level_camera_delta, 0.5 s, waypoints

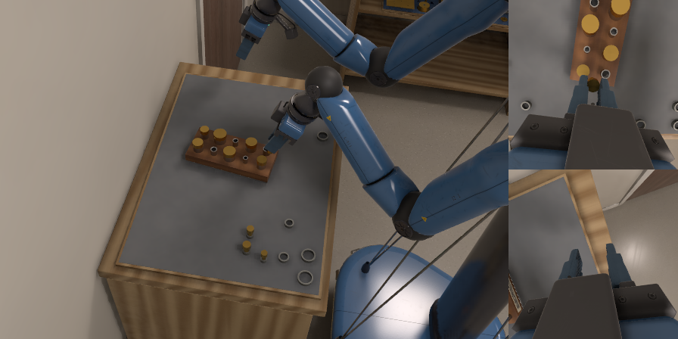R 12 957 1182, -32 94 10, 31 0 95, 40. L 81 961 854, -38 92 11, 30 1 95, 19. Base. Camera 1070, 3 78 63, 100 -4 0

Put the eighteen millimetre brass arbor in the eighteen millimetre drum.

R500500500 L493516529502501504490 B500500500
